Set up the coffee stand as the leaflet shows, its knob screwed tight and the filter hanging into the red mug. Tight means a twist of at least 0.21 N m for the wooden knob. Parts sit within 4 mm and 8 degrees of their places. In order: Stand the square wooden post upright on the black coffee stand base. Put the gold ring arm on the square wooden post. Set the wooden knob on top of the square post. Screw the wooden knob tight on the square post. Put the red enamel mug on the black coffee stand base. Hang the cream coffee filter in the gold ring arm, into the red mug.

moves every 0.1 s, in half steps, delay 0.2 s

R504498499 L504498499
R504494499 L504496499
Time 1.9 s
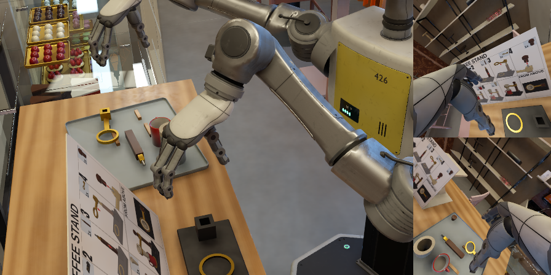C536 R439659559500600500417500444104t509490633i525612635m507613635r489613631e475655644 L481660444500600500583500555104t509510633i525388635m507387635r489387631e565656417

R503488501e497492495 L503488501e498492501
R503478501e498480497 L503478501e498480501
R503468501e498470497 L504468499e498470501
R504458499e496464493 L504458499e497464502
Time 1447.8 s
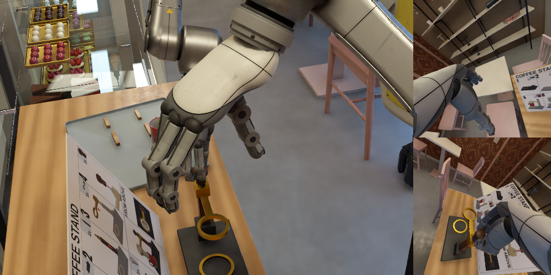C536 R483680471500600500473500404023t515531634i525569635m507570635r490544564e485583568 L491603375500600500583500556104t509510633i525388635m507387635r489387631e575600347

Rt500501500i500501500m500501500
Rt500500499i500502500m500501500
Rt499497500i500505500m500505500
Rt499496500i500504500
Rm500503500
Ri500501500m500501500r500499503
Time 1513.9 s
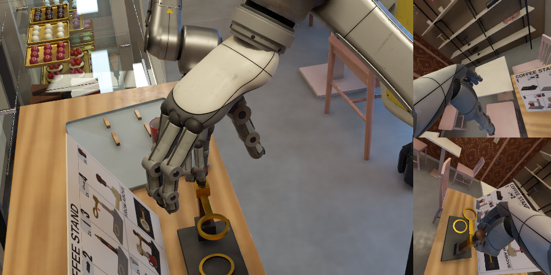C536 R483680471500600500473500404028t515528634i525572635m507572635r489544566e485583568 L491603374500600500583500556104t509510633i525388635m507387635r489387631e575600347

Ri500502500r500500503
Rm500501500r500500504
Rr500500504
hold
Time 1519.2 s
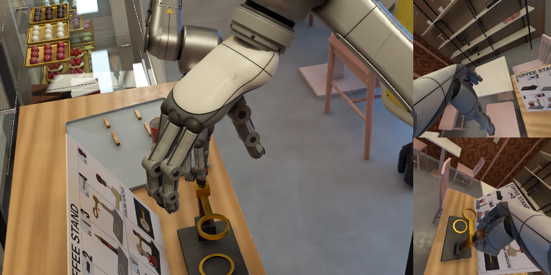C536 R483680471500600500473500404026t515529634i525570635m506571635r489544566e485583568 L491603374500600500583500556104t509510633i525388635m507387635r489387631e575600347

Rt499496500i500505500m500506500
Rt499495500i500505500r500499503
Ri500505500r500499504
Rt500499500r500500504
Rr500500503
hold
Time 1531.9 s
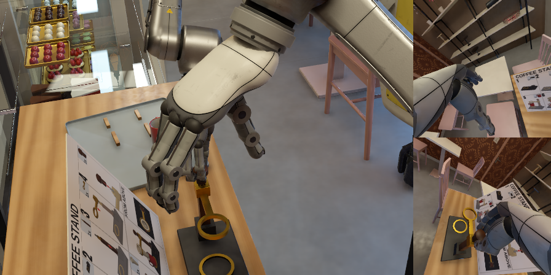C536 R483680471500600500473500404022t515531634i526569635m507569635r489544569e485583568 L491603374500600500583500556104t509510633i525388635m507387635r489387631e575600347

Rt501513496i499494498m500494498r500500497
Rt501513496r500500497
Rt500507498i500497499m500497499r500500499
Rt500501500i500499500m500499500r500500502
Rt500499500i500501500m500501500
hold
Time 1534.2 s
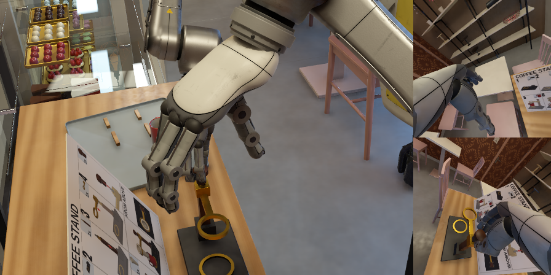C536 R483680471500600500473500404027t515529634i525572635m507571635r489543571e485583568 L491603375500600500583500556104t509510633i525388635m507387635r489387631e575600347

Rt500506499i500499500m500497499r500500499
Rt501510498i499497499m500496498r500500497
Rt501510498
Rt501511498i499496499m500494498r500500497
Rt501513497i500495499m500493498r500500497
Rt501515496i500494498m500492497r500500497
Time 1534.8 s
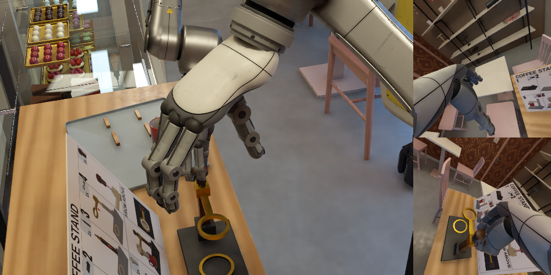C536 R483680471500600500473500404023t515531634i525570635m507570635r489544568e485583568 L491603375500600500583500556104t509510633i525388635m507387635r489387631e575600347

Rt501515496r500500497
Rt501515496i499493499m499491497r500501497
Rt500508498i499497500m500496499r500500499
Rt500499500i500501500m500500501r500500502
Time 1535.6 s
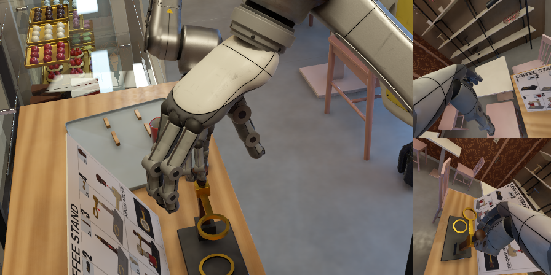C536 R483680471500600500473500404026t515529634i526571635m507571635r489544566e485583568 L491603374500600500583500556104t509510633i525388635m507387635r489387631e575600347

Rt499496500i500504500m500505500
Ri500503500m500504500
Rm500504500r500500501
Ri500501500r500500503
Ri500502500r500500504
hold
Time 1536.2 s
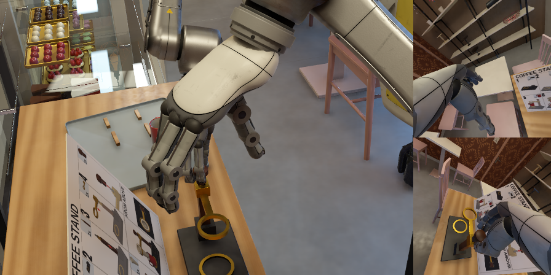C536 R483680471500600500473500404034t514525634i526574635m507575635r489544566e485583568 L491603374500600500583500556104t509510633i525388635m507387635r489387631e575600347

Rr500500502
hold
Rt500503500i500498500m500497500r500500501
Rt501504500i500497500m500495500
Rt501504500m500495500
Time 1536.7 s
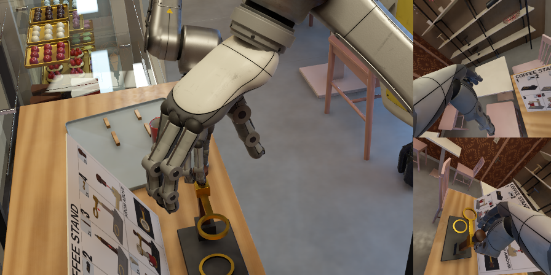C536 R483680471500600500473500404035t514525634i526576635m507576635r489544571e485583568 L491603374500600500583500556104t509510633i525388635m507387635r489387631e575600347

Rt501503500i500497500m500495500
Rt500503500i500497500
Rt500498500
Ri500497501m500500499
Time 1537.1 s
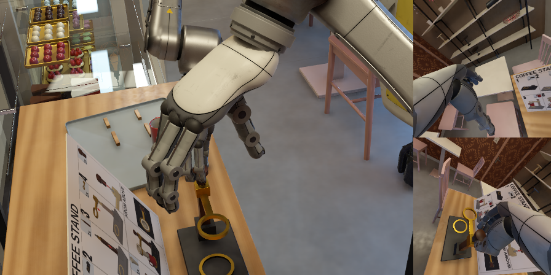C536 R483680471500600500473500404027t515529634i526572635m507571635r489544571e485583568 L491603375500600500583500556104t509510633i525388635m507387635r489387631e575600347

Rt500506499i500499500m500497499r500500499
Rt501512498i499498499m500494498r500500497
Rt501512498i499498499
Rt501511497i499497499m500494498r500500497
Rt501512497i499495499m500493498r500500497
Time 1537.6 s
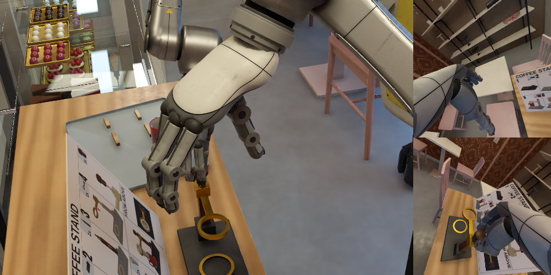C536 R483680471500600500473500404023t515530634i525570635m507569635r489544569e485583568 L491603374500600500583500556104t509510633i525388635m507387635r489387631e575600347

Rt501514496i499494498m499492497r500500497
Rt501514496m499491497r500500497
Rt501516495i500493498m499490496r500501497
Rt500508498i500497499m500495498r500500499
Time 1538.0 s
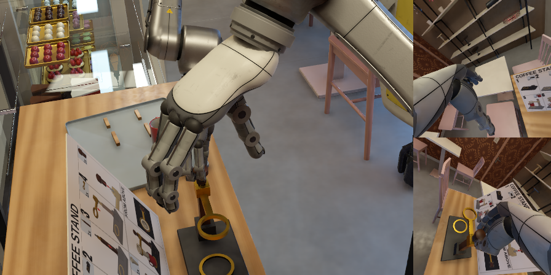C536 R483680471500600500473500404022t515531634i525569635m507569635r489544566e485583568 L491603375500600500583500556104t509510633i525388635m507387635r489387631e575600347

Rt500500501i500501500m501500500r500500502
Rt500499500m501501500
Ri499501500m500501500
Rt500500499i500501500m500501500
Rt500499500i500502500m500502500
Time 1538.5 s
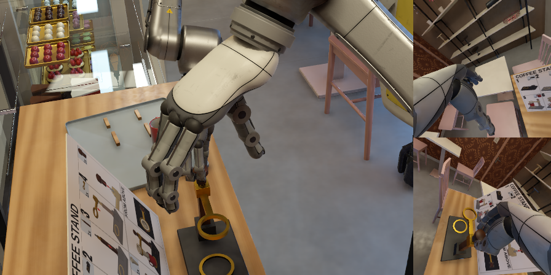C536 R483680471500600500473500404026t515529634i525571635m507571635r489544566e485583568 L491603374500600500583500556104t509510633i525388635m507387635r489387631e575600347

Rt499496500i500504500m500505500
hold
Rt500498500r500500501
Ri500501501m500502500r500499503
Ri501501501r500499504
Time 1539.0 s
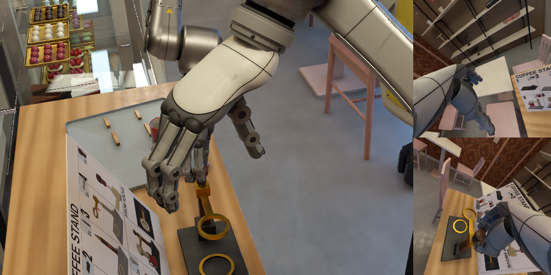C536 R483680471500600500473500404034t514525634i525575635m507575635r489544566e485583568 L491603374500600500583500556104t509510633i525388635m507387635r489387631e575600347

Rt500499500
Ri500501500r500500502
Ri500501500
Rt501503500i500496500m500497500r500500501
Rt501504500i500495500m500495500
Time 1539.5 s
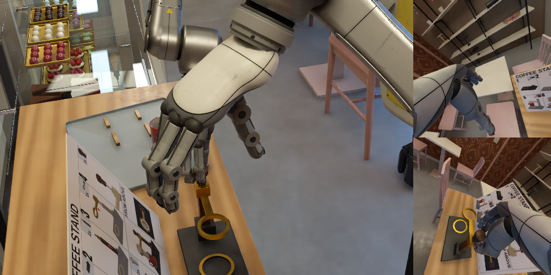C536 R483680471500600500473500404035t514525634i526576636m507576635r489543570e485583568 L491603374500600500583500556104t509510633i525388635m507387635r489387631e575600347

Rt501504500i500494500m500495500
Rt501503500i500496500m500495500
Rt500503500i500497500
Rt500499500i500499500m500499500
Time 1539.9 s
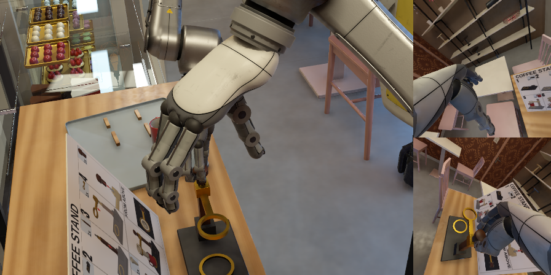C536 R483680471500600500473500404027t515528634i526571636m507572635r489543571e485583568 L491603375500600500583500556104t509510633i525388635m507387635r489387631e575600347

Rt500508498i499495498m500496498r500500499
Rt501517495i499491497m500492497r500500497
Rt502522493i498489496m499490496
Rt502522493r500500497
Rt502522493i498488497m499490496r500500497
Rt502522493m500490496r500500497
Rt501521493r500500497
Rt501520495i499490497m500491497r500501497
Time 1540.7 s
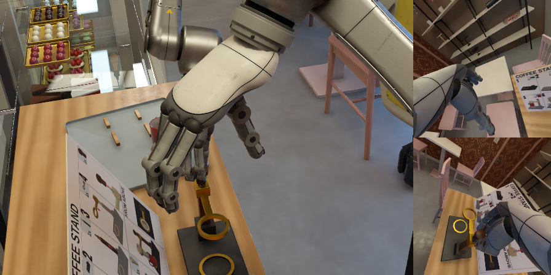C536 R483680471500600500473500404021t515531633i525568635m506569635r489543567e485583568 L491603375500600500583500556104t509510633i525388635m507387635r489387631e575600347

Rt501517495i499491497m500493497r500501497
Rt500509498i499495499m500496499r500500499
Rt500500499i499500500m500500499r500499502
Rm500501500
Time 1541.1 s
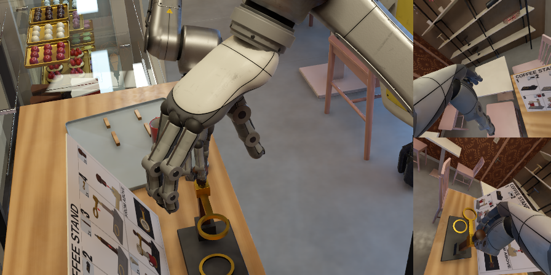C536 R483680471500600500473500404022t515531634i526568635m506569635r489544563e485583568 L491603375500600500583500556104t509510633i525388635m507387635r489387631e575600347

Rt500499500i500501500
Rm500501500
Rt500499500i500501500m500501500
Rt499496500i500505500m500505500
Rt499495500i500508499m500506500r500500503
Rt499497500i500506499r500500505
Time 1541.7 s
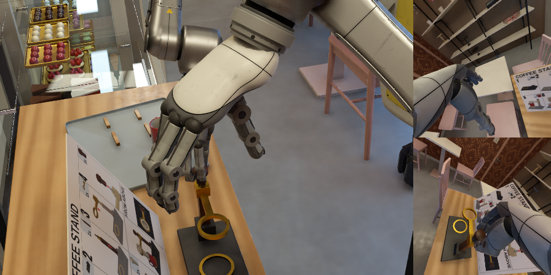C536 R483680471500600500473500404027t515528634i526570636m506571635r489543565e485583568 L491603374500600500583500556104t509510633i525388635m507387635r489387631e575600347

Ri500503500
Rt500501500r500500503
hold
hold
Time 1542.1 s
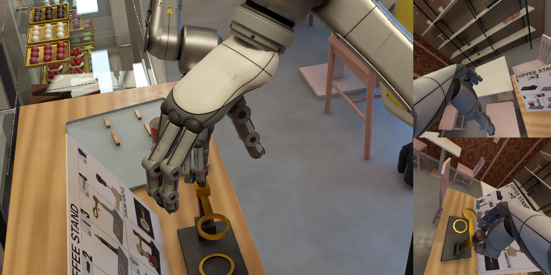C536 R483680471500600500473500404036t514524634i526577636m506577635r489543570e485583568 L491603374500600500583500556104t509510633i525388635m507387635r489387631e575600347

hold
Rt500502501i500496500m500497501
Rt501503501i500494500m500496501
Rt501504500m500495500
Rt501505500i500495500m500494500
Rt500503499i500499499m500498499
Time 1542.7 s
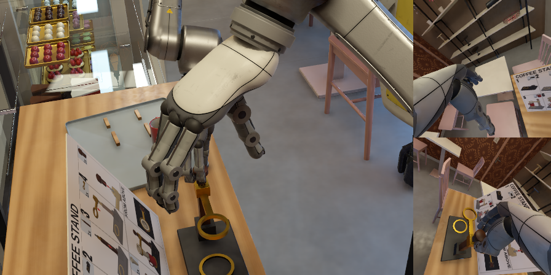C536 R483680471500600500473500404030t515527634i526573636m506574636r489543571e485583568 L491603374500600500583500556104t509510633i525388635m507387635r489387631e575600347

Rt501509498i499496499m500496498r500501499
Rt501518495i499492498m500493497r500500497
Rt502523493i499489497m500490496
Rt502522493m500490496r500500497
Rt502522493i498489497m500489496r500500497
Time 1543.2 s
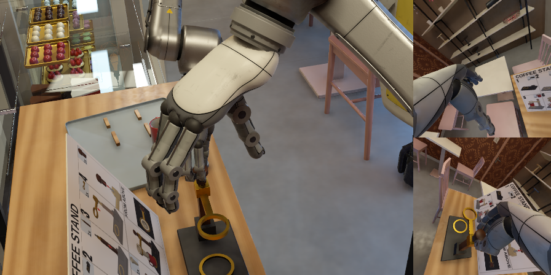C536 R483680471500600500473500404022t515531634i525569635m506570635r489543569e485583568 L491603375500600500583500556104t509510633i525388635m507387635r489387631e575600347

Rt501521494m500490497r500500497
Rt501519494i498490497r500500497
Rt501518495i499491498m499492497r500501497
Rt501509498i499496499m500496499r500500499
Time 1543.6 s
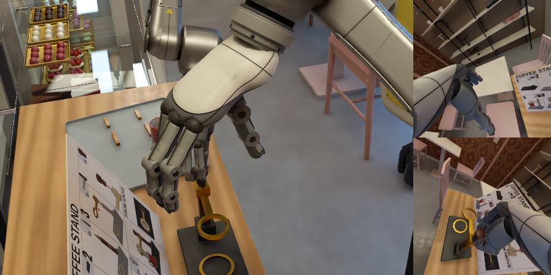C536 R483680471500600500473500404022t515531634i525569635m507569635r489543565e485583568 L491603375500600500583500556104t509510633i525388635m507387635r489387631e575600347

Rt500501500i499500500m500500499r500500502
Rt500499500i500501500m500501500
hold
Ri500501500m500501500
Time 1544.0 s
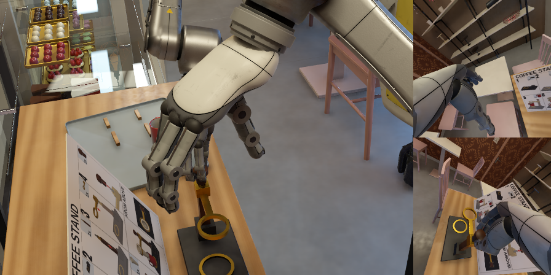C536 R483680471500600500473500404024t515530634i525570636m507570635r489543565e485583568 L491603374500600500583500556104t509510633i525388635m507387635r489387631e575600347

Rt500500499i500501500
Rt499496500i500505500m501506500
Rt499495500i500506500m500506500r500500503
Rr500500504
Rt500499500r500500504
Rr500500503
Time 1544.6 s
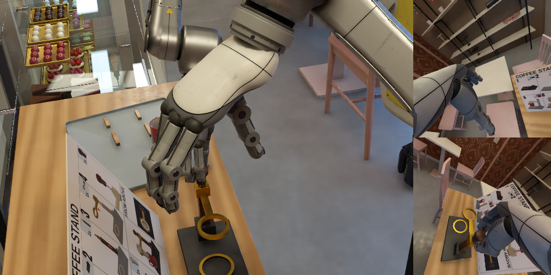C536 R483680471500600500473500404033t515526634i526574636m507575635r489543566e485583568 L491603374500600500583500556104t509510633i525388635m507387635r489387631e575600347

hold
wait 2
Rt500503500i500496500m500497500
Rt501505500i500494500m500495500
hold
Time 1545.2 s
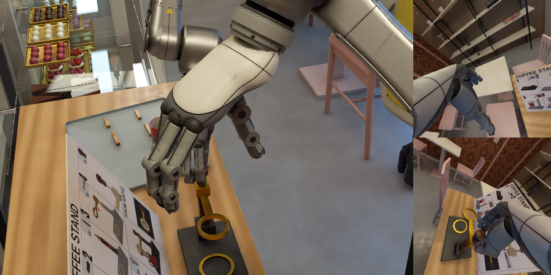C536 R483680471500600500473500404036t514525634i525577636m507577635r489543571e485583568 L491603375500600500583500556104t509510633i525388635m507387635r489387631e575600347

Rt501504500i500495500m500495500
Rt500499500i500499500m501500500
Rt500506499i500496499m500498499r500500499
Rt501515496i499493498m500494498r500500497
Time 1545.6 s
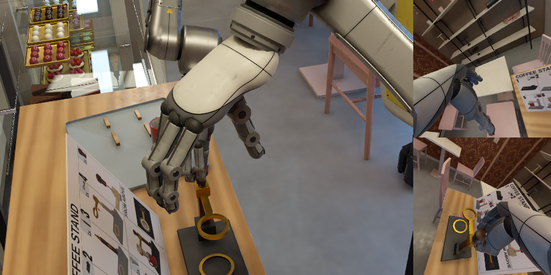C536 R483680471500600500473500404026t515529634i526570636m507572635r489543571e485583568 L491603375500600500583500556104t509510633i525388635m507387635r489387631e575600347

Rt502520494i499490497m499491497
Rt501519494r500500497
Rt501519494i498489497m500491497r500500497
Rt501518495m500492497r500500497
Rt501517495i498490497r500500497
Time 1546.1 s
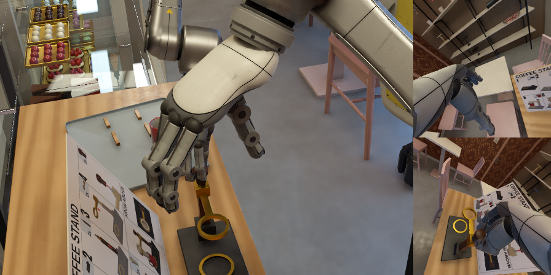C536 R483680471500600500473500404022t515532634i526569635m507570635r489544567e485583568 L491603375500600500583500556104t509510633i525388635m507387635r489387631e575600347

Rt501514496i499492497m500494498r500501497
Rt500507498i500496499m500497499r500500499
Rt500501500i500500501m501500500r500500502
Rt500499500i500501500m500501500
hold
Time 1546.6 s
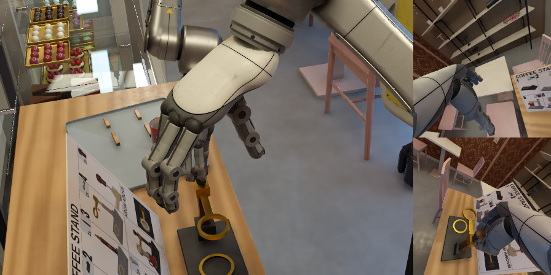C536 R483680471500600500473500404023t515530634i526569636m507570635r489544564e485583568 L491603374500600500583500556104t509510633i525388635m507387635r489387631e575600347

Ri500501500m500501500
Rt500500499i500502500m500501500
Rt499496500i499505500m500505500
Rt499495500i500506500m500505500r500500503
Rr500500504
Rt500499500r500500504
